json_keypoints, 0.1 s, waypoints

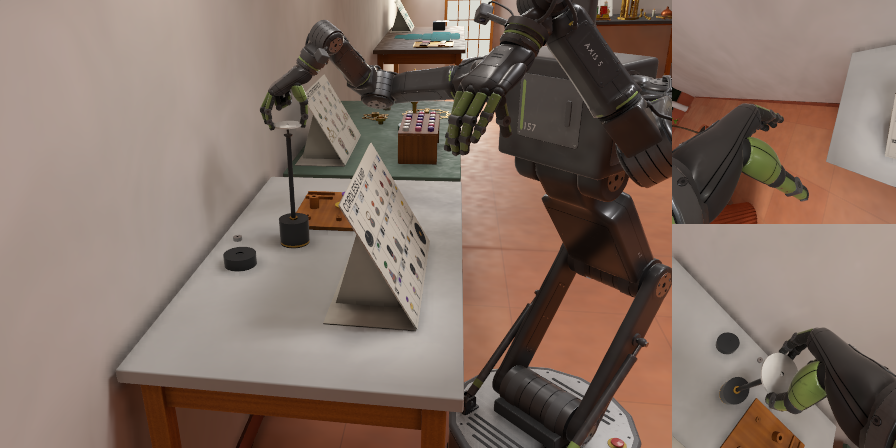R 499 -456 321, 0 0 -100, 87 -50 0, 59, tips 15 10 125, 24 84 126, 7 84 125, -10 42 56, -22 42 51. L 549 215 436, 0 0 -100, -100 0 0, 96, tips 15 12 123, 21 -106 124, 4 -106 125, -13 -107 122, -28 -104 102. Base. Camera 1267 873 708, -51 -76 -40, -82 57 -3
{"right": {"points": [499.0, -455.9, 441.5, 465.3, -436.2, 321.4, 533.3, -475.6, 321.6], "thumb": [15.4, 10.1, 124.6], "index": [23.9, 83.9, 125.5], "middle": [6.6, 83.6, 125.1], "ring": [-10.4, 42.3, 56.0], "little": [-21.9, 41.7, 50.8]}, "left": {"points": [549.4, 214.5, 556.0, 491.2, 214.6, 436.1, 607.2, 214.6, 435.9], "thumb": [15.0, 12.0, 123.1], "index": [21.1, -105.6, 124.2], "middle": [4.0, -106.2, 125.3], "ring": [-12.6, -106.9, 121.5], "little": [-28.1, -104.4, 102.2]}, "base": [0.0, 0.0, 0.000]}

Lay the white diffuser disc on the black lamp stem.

{"right": {"points": [498.4, -456.7, 435.5, 471.7, -439.9, 315.4, 526.8, -472.0, 315.6], "thumb": [17.4, 28.1, 122.6], "index": [22.8, 76.6, 124.7], "middle": [6.4, 74.0, 123.5], "ring": [-9.7, 41.8, 56.4], "little": [-21.5, 41.7, 50.8]}, "left": {"points": [549.3, 215.1, 555.8, 491.2, 215.0, 435.8, 607.2, 215.1, 435.7]}, "base": [-0.2, -0.5, 0.001]}
